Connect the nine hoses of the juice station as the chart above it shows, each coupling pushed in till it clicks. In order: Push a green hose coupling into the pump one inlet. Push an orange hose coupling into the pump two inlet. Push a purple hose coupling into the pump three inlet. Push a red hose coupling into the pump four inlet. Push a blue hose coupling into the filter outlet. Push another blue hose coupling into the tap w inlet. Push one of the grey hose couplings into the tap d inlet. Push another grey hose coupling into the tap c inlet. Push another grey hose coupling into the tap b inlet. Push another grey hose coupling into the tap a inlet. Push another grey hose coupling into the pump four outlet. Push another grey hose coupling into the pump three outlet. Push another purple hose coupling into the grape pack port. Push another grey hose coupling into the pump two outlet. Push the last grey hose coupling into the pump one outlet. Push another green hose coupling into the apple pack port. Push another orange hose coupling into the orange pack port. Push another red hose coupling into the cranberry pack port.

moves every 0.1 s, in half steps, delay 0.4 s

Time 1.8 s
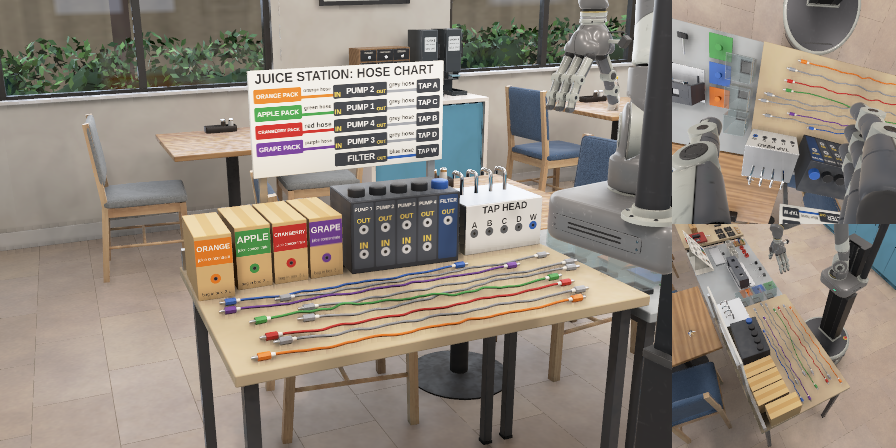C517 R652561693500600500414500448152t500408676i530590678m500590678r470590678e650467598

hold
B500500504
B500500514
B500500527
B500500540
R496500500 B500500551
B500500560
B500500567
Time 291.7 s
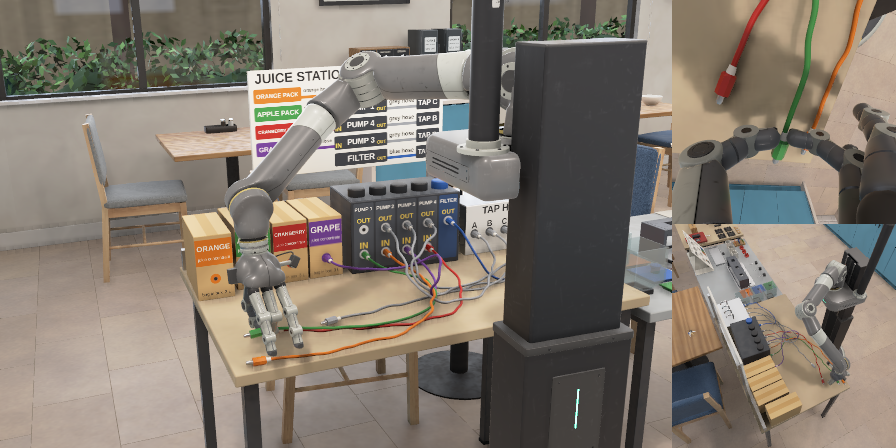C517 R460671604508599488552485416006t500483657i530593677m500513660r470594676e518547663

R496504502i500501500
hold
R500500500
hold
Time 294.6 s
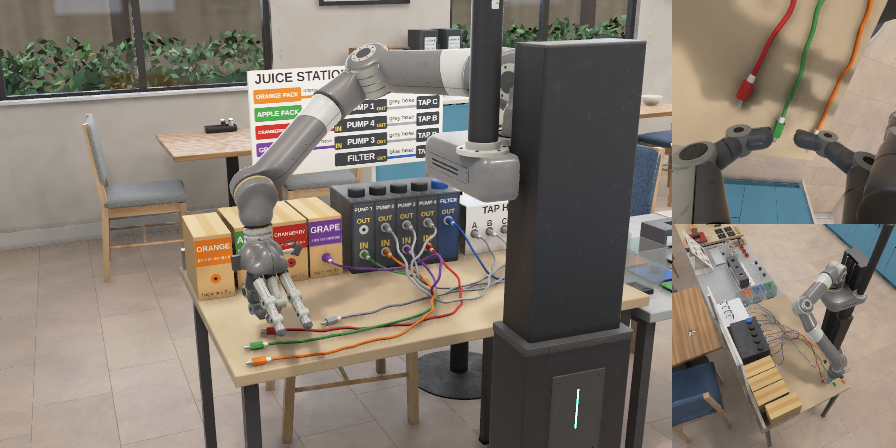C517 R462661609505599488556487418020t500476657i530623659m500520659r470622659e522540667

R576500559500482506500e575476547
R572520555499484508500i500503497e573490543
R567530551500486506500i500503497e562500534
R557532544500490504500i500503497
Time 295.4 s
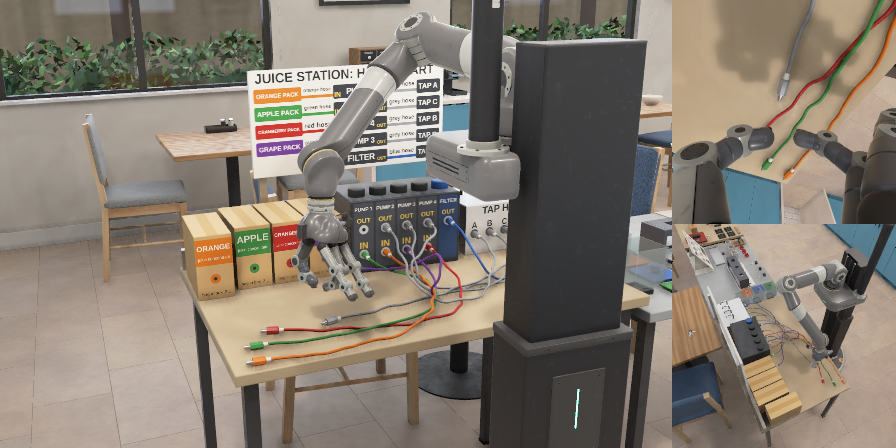C517 R492656632497599488574495433021t500477658i530618663m500521660r470625657e551524688

R504504502
R502500500
hold
hold
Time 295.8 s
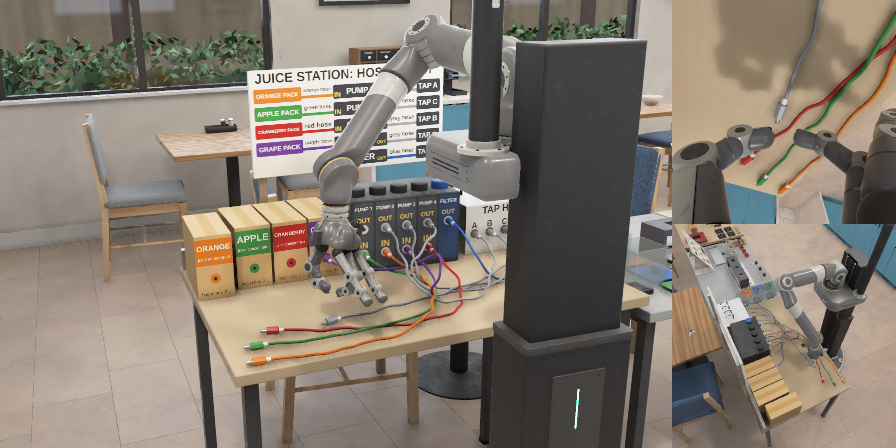C517 R497661637495599488576496435021t500477658i530619662m500521660r470625657e557526691

R502514502500498500500
R504530504500494500500
R506548506500488500500e494536502
R506558506500486500500e492542501
R506558504500490500500e490542499
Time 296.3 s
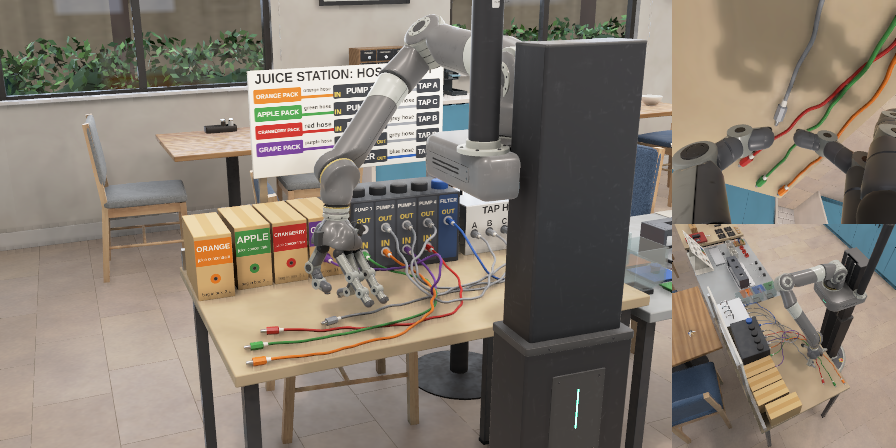C517 R497661637495599488576496435021t500477658i530619662m500521660r470625657e557526691

R502548502
R502532500
R502516500
R502508500i500504497
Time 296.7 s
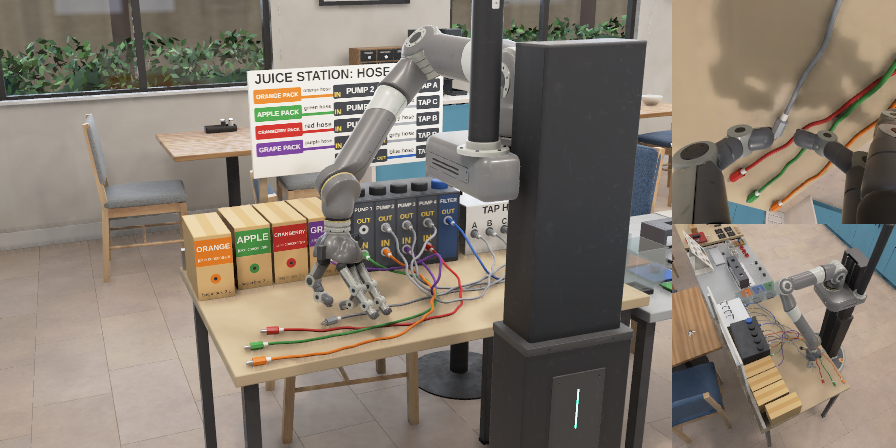C517 R499673639497599487581495442021t500477658i530619662m500521660r470625657e555535691

Ri500504496
Ri500506494
hold
Rt500499501
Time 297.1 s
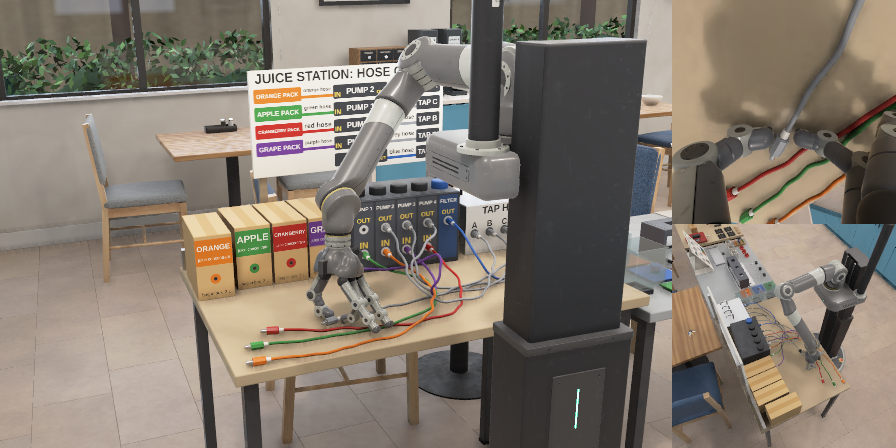C517 R499679639497599487582495443021t500477658i530621660m500521660r470625657e553538690

R502502500t500503501i500499501m500496500
Rt500504501i500498502m500495500
Rm500495500
Rt500503501m500495500
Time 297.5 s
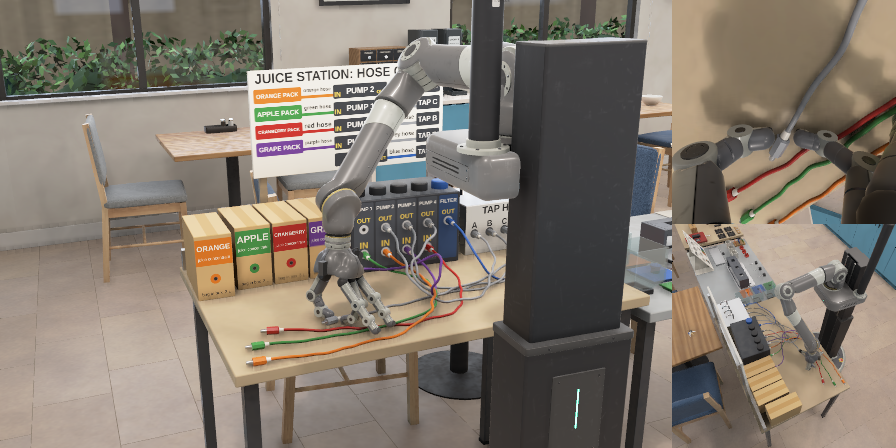C517 R499679639497599488582496443021t500477657i530627655m500521660r470625657e553538690

Rt500498500m500499499
Rt500505497i500495504m500489494r500498502
Rt500512494i500493506m500479488r500494505
Rt500516491i500493506m500474483r500491508
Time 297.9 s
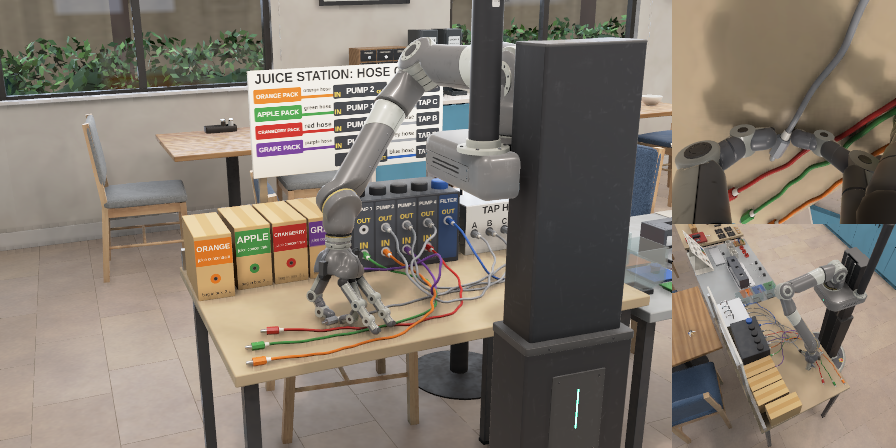C517 R499679639496599488582496443013t500480657i530626656m500517660r470625657e553538690

Rt500516492i500492506m500475484r500492506
Ri500492506r500492506
Rt500516492i500492506m500475484r500492506
Ri500492506r500492505
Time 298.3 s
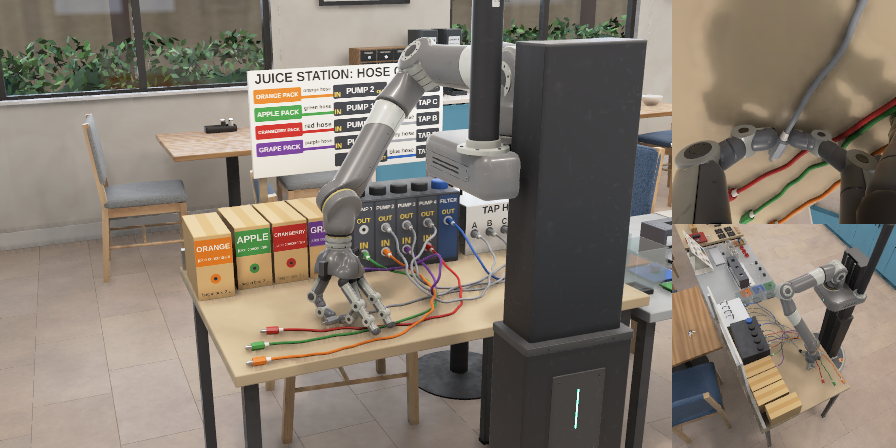C517 R499679639497599488582495443008t500481656i530623658m500513659r470621660e553538690

Rt500516491r500492505
hold
Ri500492506m500474483r500493504
hold
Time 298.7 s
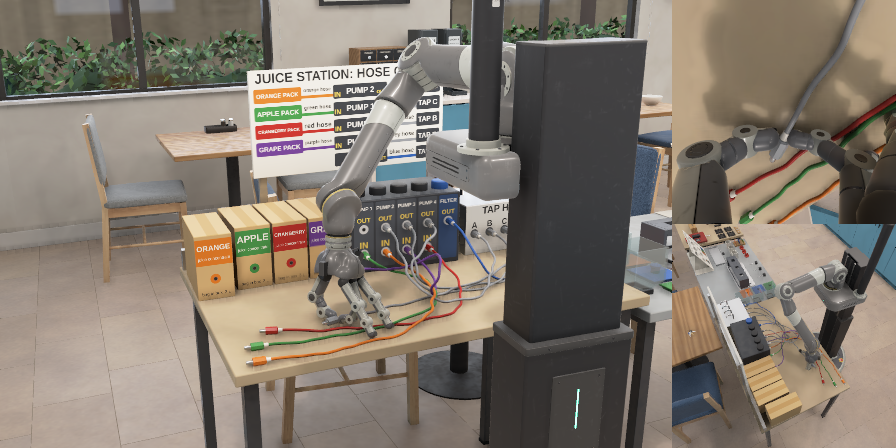C517 R499679639497599487582495443008t500483657i530619661m500514659r470611668e553538690

R498498502
R498490504i500492505r500494503
R500478504i500492505r500495503
R502466502500502502500i500492505r500495502
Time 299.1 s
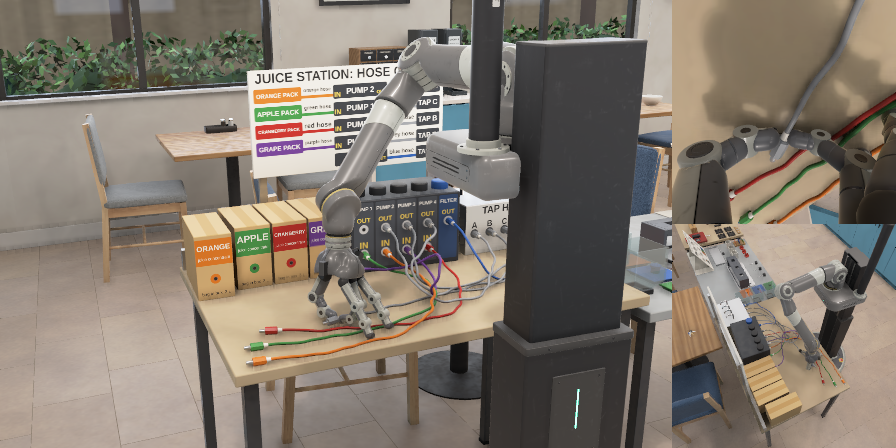C517 R499679638498599487582494443007t500483657i530617662m500514659r470606671e553538690

R504454506502508502500t500513493i500492505m500478487r500495502e522466508
R505444512502512502500t500509495i500492505m500483491r500495502e531458510
R507440521502520500500t500507497i500492505m500487494r500494502e534456508
R510440529504526500500t500508496i500492504m500485492r500496501e539452509
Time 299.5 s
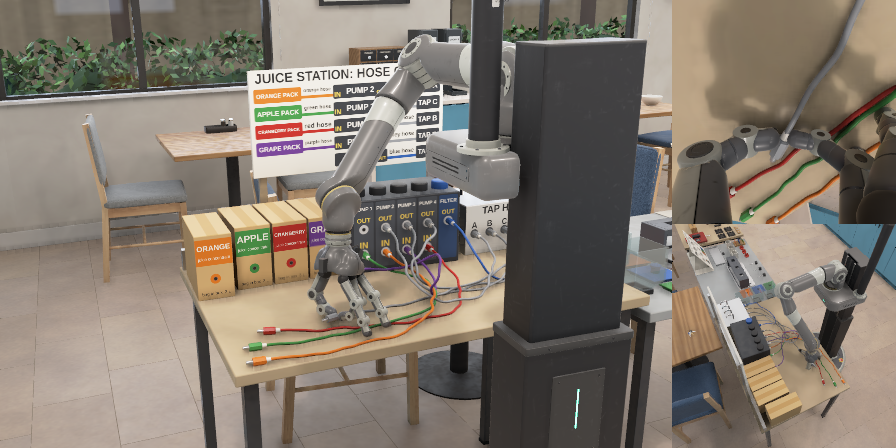C517 R499676639497599487582495443007t500483657i530611667m500514659r470600674e554536691

R514444533506532500500t500510495i500492504m500482490r500499500
R516446535504534500500t500512494m500479488r500502499
R516452535504534500500t500514493m500477486
R514458533506536500500t500515492i500499500m500475484
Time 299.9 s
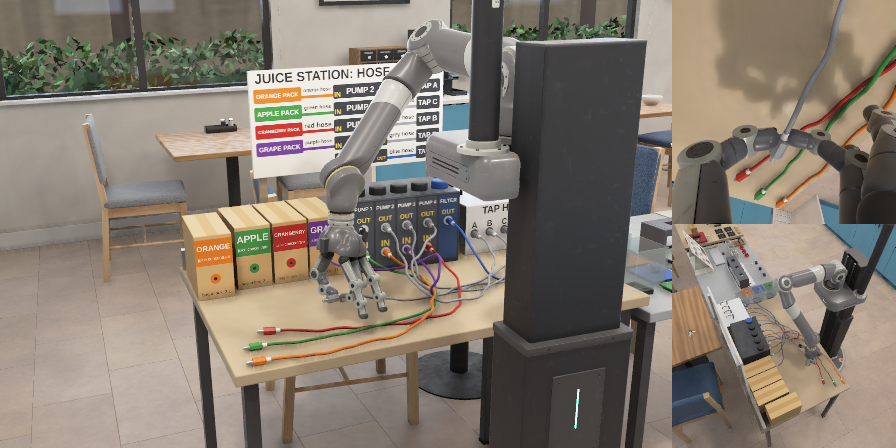C517 R500665642495599489576497435008t500482657i530602673m500514660r470594677e560527692

R514468531506536498500t500517490m500473481r500501500e532478502
R514474531506536498500
R514482529506536498500i500501500
R512490527504536498500
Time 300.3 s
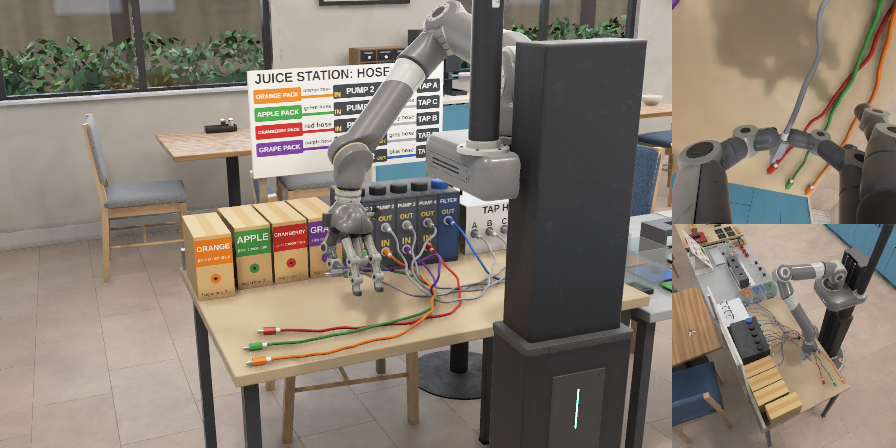C517 R504651651492600495554501416008t500483657i530594676m500514660r470593676e571515694

R512494527504536496500
R512494529506536496500e510500503
R512492527506534496500
R510494527504534496500
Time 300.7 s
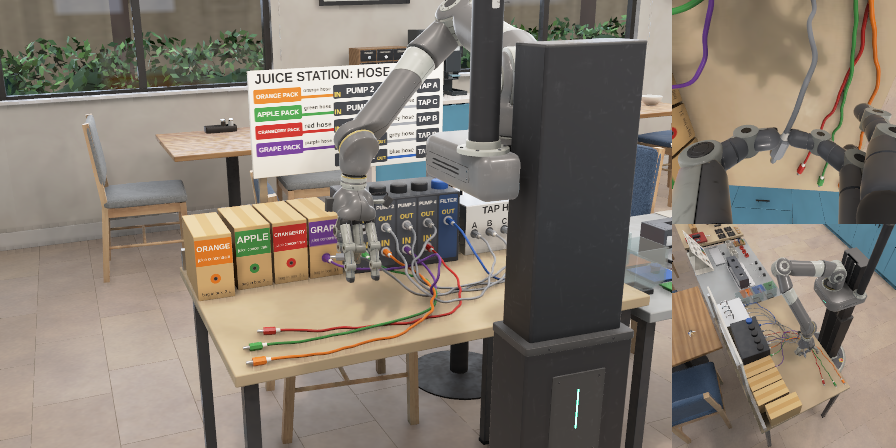C517 R507647657492600501531504405007t500483657i530594676m500514660r470594676e576512694

R510494527504536496500
R512494529504536496500
R512494529504536496500e512502503
R512494529504536494500
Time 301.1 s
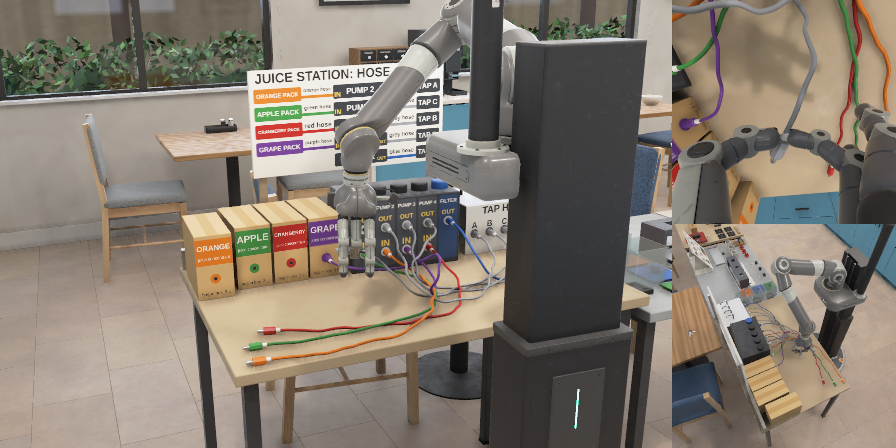C517 R510645663496600507501507400007t500483657i530595676m500514660r470594676e579512694

R512494527504536494500
R512494527504536494500
R514494531502536494500
R516496535502536494500e516506505
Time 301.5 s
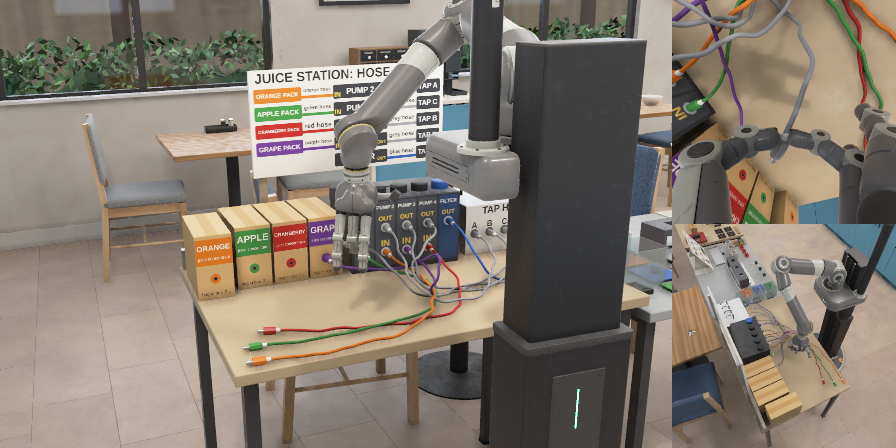C517 R512644669500599510477510403007t500483657i530595676m500514660r470594676e580512694

R517498539502536496500
R519502543502536494500
R521504550502534494500
R522506556500534494500
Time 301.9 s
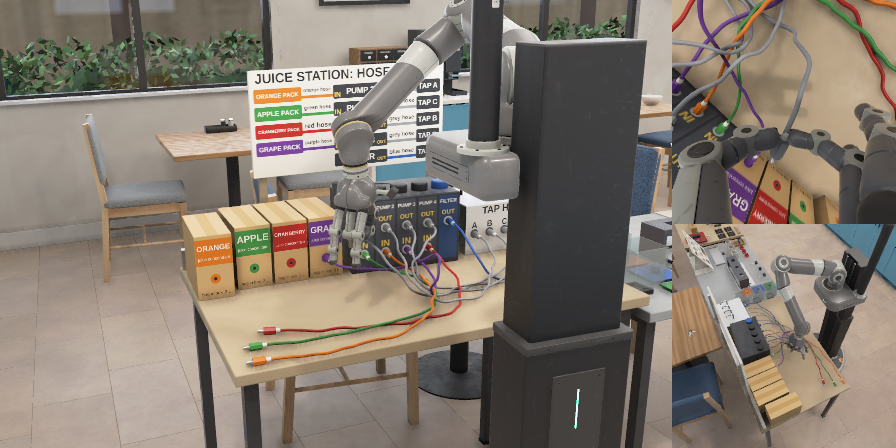C517 R515642677508599512448514416007t500483657i530595676m500514660r470594676e582512695

R522508556500532496500
R516512553500526496500t500513493i500498501m500477486r500499501e512518505
R509516547500518496500t500510495i500497501m500482490r500497501e506524506
R501518542500514498500t500509496m500483491
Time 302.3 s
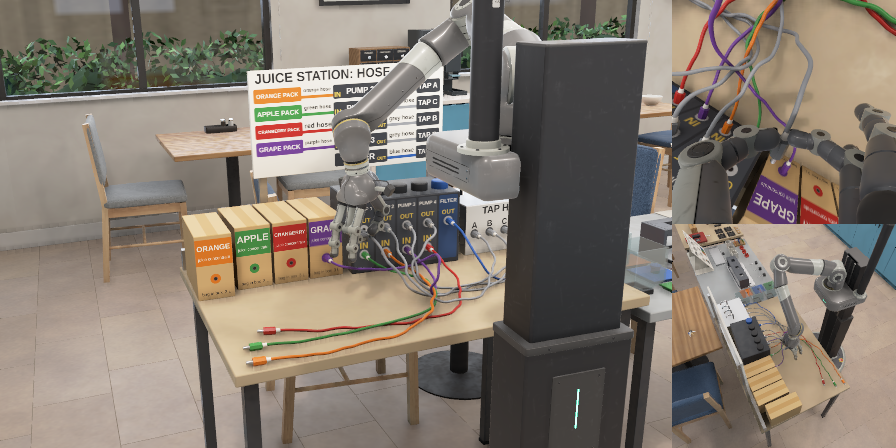C517 R520643687515598510428518433007t500483657i530595676m500514660r470594676e585513695

R497516536t500508496i500499500m500484491r500499500
R496516528502502500500i500501500m500485492r500502499
R495512520t500508496i500502499
R493508514
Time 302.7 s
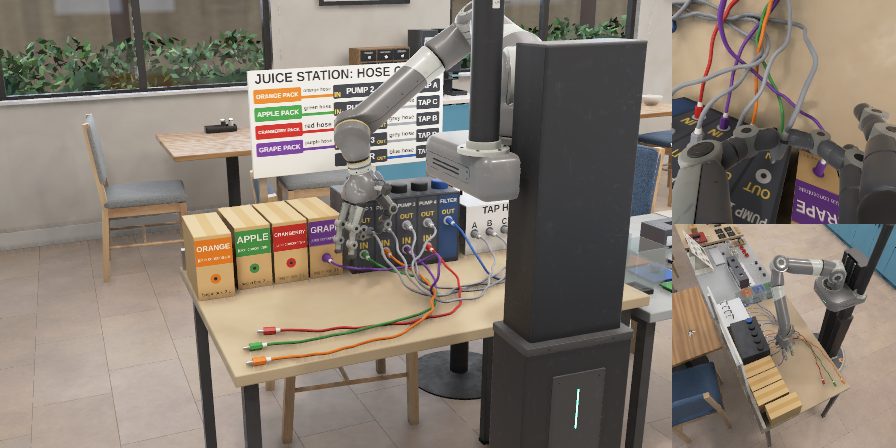C517 R523645697519598507418520446007t500483657i530593677m500514660r470593677e587517696

hold
R500500502
hold
hold
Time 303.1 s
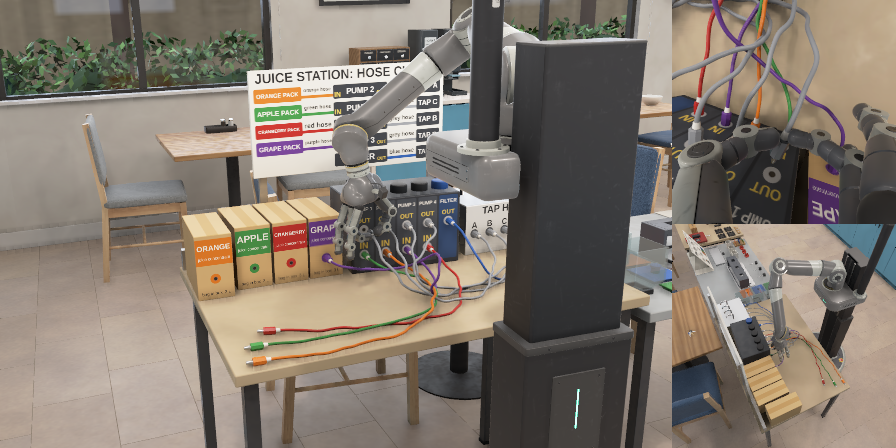C517 R522649703520598506416520449008t500483657i530593677m500514661r470593677e586520697

R500500506500494502500
R499498512502488502500
R497498514504486502500
R495500514502486502500
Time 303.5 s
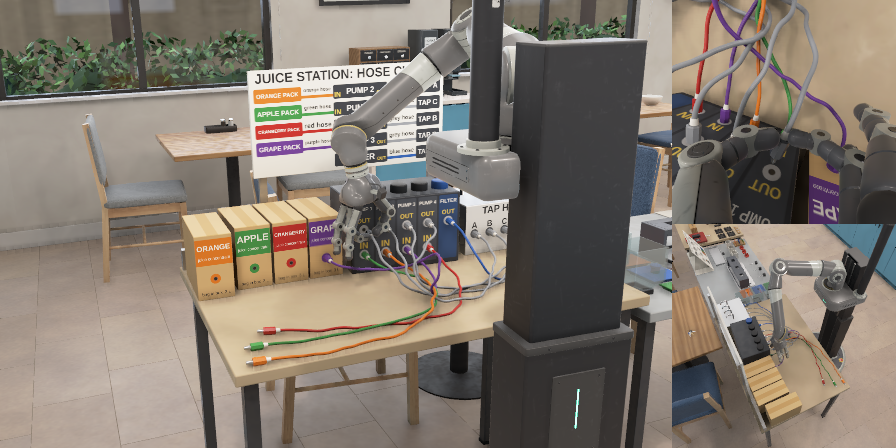C517 R522649705520598507416520449008t500483657i530594676m500514661r470593677e585520697

R497502512502492502500
R497504510
R497504508
R497504508
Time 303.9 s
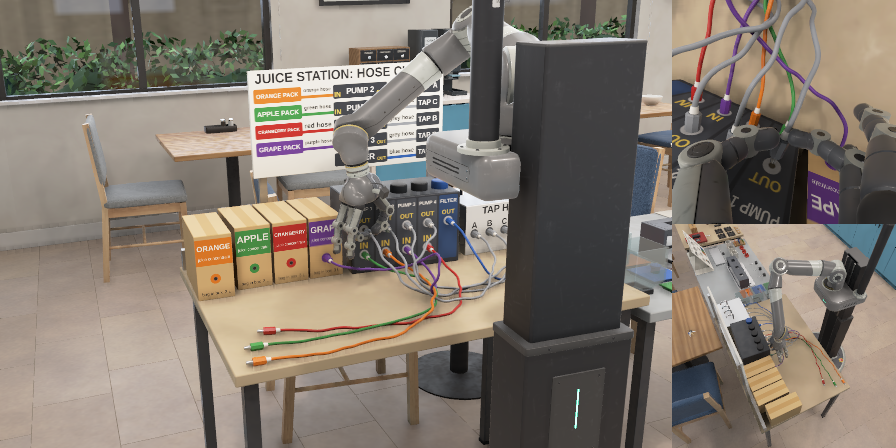C517 R521649707517598510421520443008t500483657i530594676m500514661r470593677e586519697

R497502508504504502500e508508503
R497498508508506507500e512502501
R499496510510508507500t500509496i500501500m500484491r500501500e510494499
R499496510510508505500t500510495m500481489
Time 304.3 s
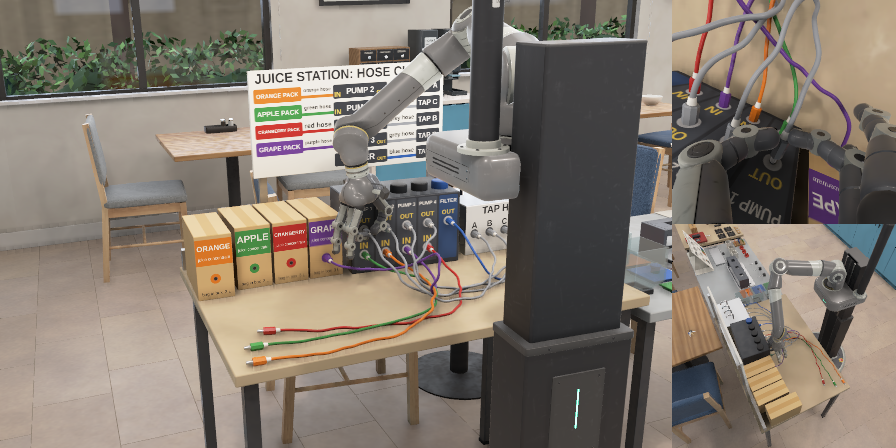C517 R520650709516598511422520441008t500483657i530594676m500514661r470593677e586520697

R497498508506504504500t500512494m500479487r500501500
Rt500513492m500476485
Rt500515491m500474483
Rt500516490m500471481
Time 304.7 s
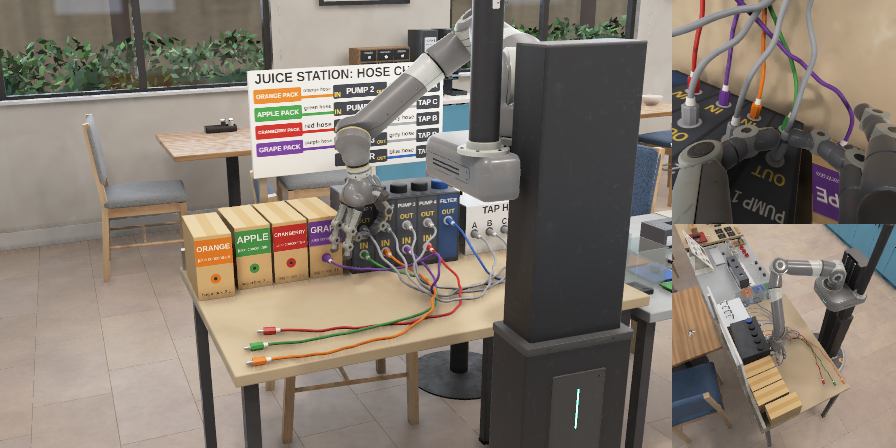C517 R520650711513598515418520446007t500483657i530594676m500514661r470594676e587520697

hold
R499498508
R499500510t500517490
R499500514
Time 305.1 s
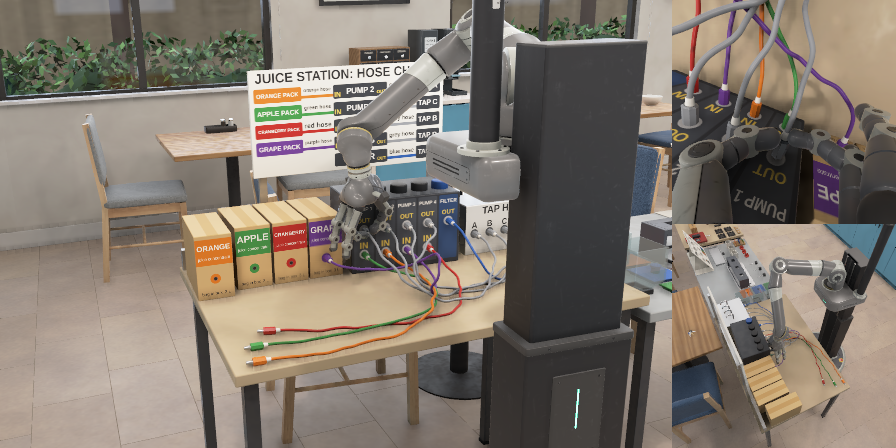C517 R520650711512598517418519447007t500484657i530595676m500514661r470595676e588520697

R499500516
R497500518
R497500520
R496498524
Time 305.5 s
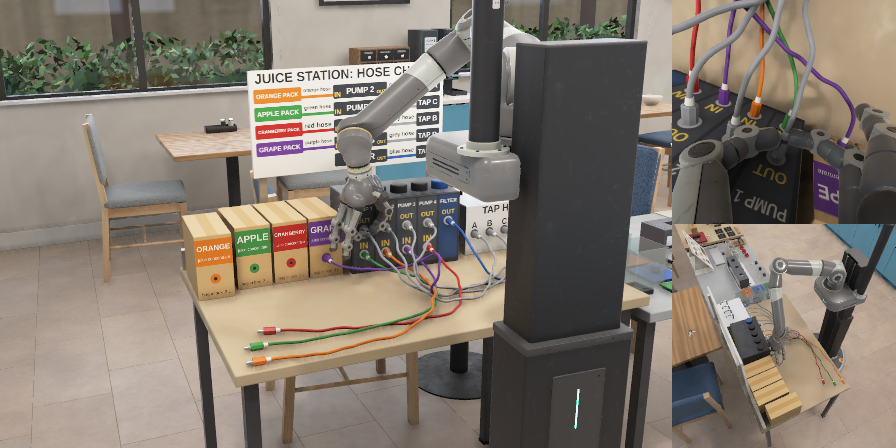C517 R520650711512598517418519447006t500484657i530595676m500514661r470595676e588520697

R496498524
R497500520502502500500
hold
hold
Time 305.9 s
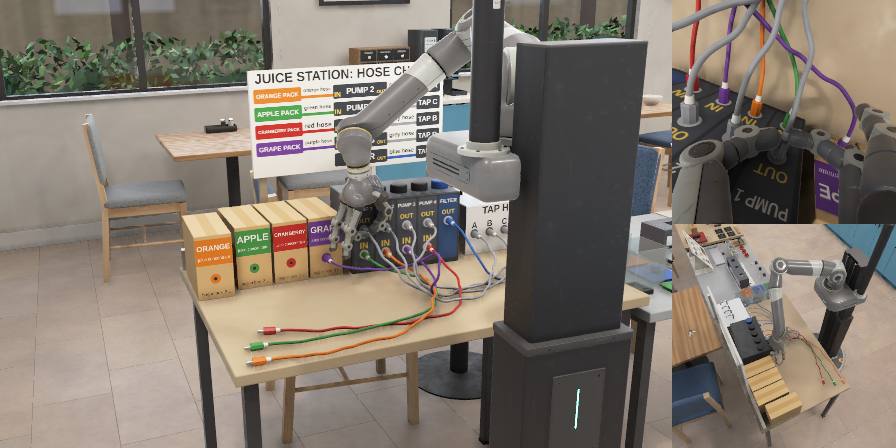C517 R519650712512598517418519447006t500484657i530595676m500514661r470595676e588520697

R499500512
R502500506t500516490m500471481
R502500504t500510493i500508496m500479487r500508496
Rt500499498i500517491m500496495r500517491
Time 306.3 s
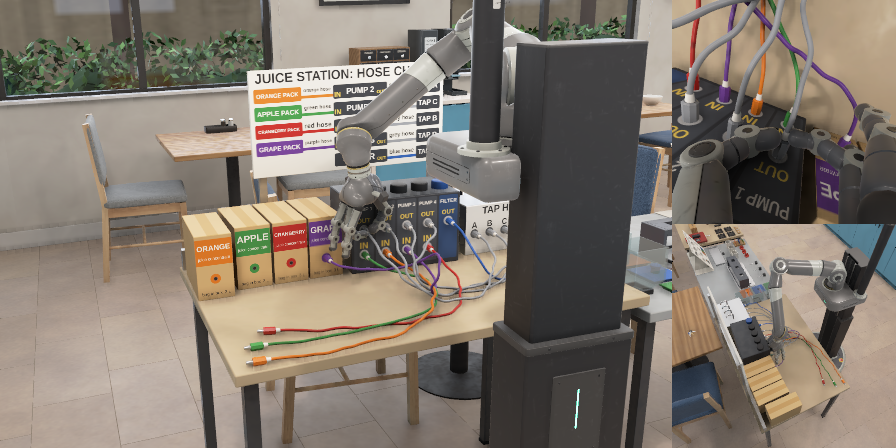C517 R519650712512598517417520447006t500484657i530595676m500514661r470595676e587520697

Rt500491501i500527483m500508499r500521488
Rt500490502i500522484m500510500r500518488
Rt500491501i500512491m500509500r500512491
Rt500496500i500505496m500506500r500508493
